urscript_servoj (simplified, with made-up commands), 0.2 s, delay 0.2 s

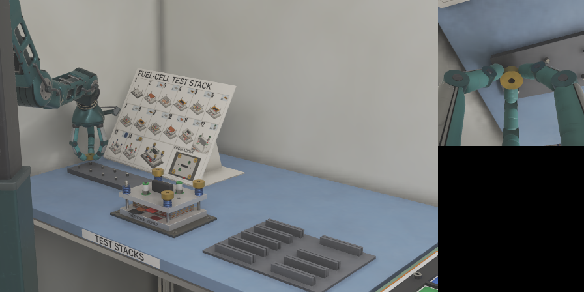R joints 17 20 70 17 -54 153, 546 -117 40, 0 0 -100, -100 -8 0, 23, tips 0 -20 153, 17 10 152, -17 10 153. Torso joints 832. Base. Camera -1459 -525 641, 96 1 -27, 1 -100 0
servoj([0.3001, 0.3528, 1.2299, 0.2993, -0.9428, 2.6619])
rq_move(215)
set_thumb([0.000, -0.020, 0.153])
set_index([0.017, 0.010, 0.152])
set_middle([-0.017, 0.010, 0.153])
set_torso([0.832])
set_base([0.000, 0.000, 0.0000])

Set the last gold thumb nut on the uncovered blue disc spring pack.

servoj([0.3654, 0.2730, 1.6106, 0.3016, -1.2519, 2.6838])
rq_move(241)
set_thumb([0.000, -0.004, 0.145])
set_index([0.000, -0.001, 0.142])
set_middle([0.003, -0.001, 0.141])
set_base([0.000, 0.000, -0.0001])
